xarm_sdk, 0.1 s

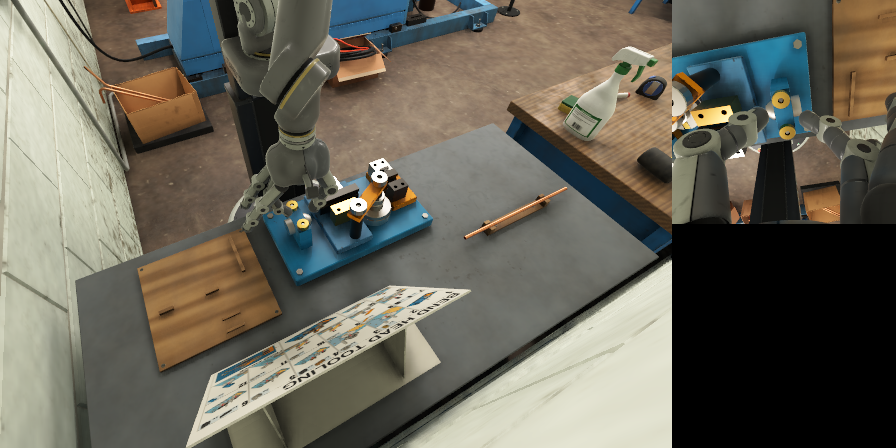R 541 -133 177, 0 -4 -100, -22 -98 4, 33, tips 0 -29 176, 30 111 167, 0 27 178, -30 109 169. Base. Camera 967 -287 729, -51 29 -81, 47 88 2
arm.set_servo_cartesian([541.4, -133.0, 176.9, 177.8, -0.3, -12.5])
arm.set_gripper_position(187)
arm.move_thumb(0.0, -29.5, 175.9)
arm.move_index(30.3, 111.2, 167.4)
arm.move_middle(0.0, 27.3, 178.0)
arm.move_ring(-30.3, 108.5, 169.1)
base.move(0.0, 0.0, 0.0)

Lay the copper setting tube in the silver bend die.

arm.set_servo_cartesian([541.4, -132.9, 183.8, 177.7, 0.0, -12.5])
arm.set_gripper_position(195)
arm.move_thumb(0.0, -30.3, 176.1)
arm.move_index(30.3, 123.2, 158.4)
arm.move_middle(0.0, 28.0, 178.1)
arm.move_ring(-30.3, 122.5, 158.1)
base.move(-0.1, 0.0, 0.0)
